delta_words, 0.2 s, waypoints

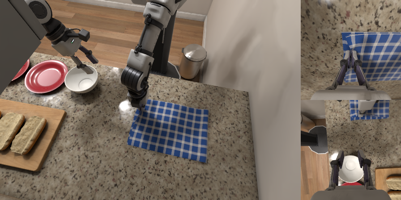R -220 445 373, 40 91 -8, -21 1 -98, 40. L -32 605 272, 6 100 -2, 98 -6 -21, 3. Camera 632, 1 89 45, 100 -1 0

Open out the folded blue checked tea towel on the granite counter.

R right 0 tipaway 0 L right 16 up 26 near 3 tipaway 0 close 3
